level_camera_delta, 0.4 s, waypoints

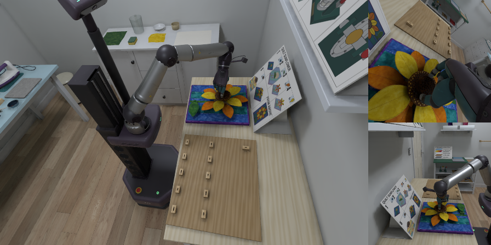R 140 780 824, 0 100 0, -33 0 -94, 29, tips 16 17 125, 15 75 125, 7 45 63, -10 42 56, -22 42 51. Base. Camera 883, -9 78 62, 99 11 0

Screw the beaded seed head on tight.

R499500500500500500506t500495500i500504500m500500500r500500500l500500500 B500500500
